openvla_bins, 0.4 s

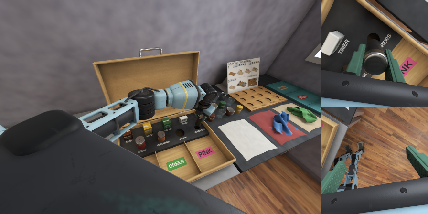R 563 94 204, 0 73 68, 90 30 -32, 110. L 247 65 662, 14 63 76, 66 51 -55, 33. Base. Head 26 43. Camera 1446, 0 -73 -68

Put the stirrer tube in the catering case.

128 128 128 128 128 128 255 130 140 141 128 128 128 0 128 128 128 128 128
